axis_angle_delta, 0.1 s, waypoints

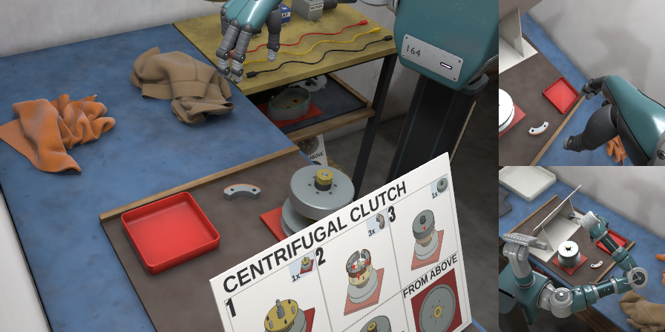R 493 -106 317, 0 0 -100, 100 6 0, 79, tips 15 -1 124, 24 91 126, 6 95 125, -10 40 66, -21 39 60. Base. Camera 1025 413 743, -54 -52 -66, -73 68 6

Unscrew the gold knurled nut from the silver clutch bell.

position: -1.8 8.1 -5.4; rotation: 0.00 0.00 1.00 7.4; gripper: 5.1; thumb: 0.0 1.6 0.0; index: 0.0 -1.5 0.0; middle: 0.1 -1.5 0.0; ring: 0.0 0.0 0.0; little: 0.0 0.0 0.0
base: 0.0 0.0 0.0
